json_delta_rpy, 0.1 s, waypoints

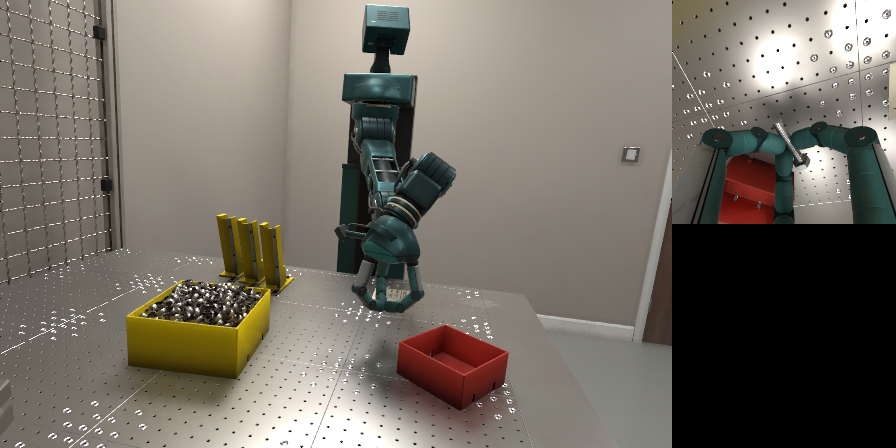R 656 113 51, 6 -3 -100, -69 72 -6, 6, tips 0 -8 135, 15 9 137, -8 5 135. Camera 1336 167 328, -96 -20 -19, -21 98 6

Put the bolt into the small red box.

{"arm": {"position": {"x": 41.6, "y": 28.2, "z": 16.5}, "rotation": {"roll": -2.9, "pitch": -4.8, "yaw": 15.0}, "grip": 0.00, "thumb": {"thumb_x": 0.0, "thumb_y": 3.0, "thumb_z": -2.0}, "index": {"index_x": -7.0, "index_y": -4.0, "index_z": -4.5}, "middle": {"middle_x": 3.0, "middle_y": -2.0, "middle_z": -2.0}}}
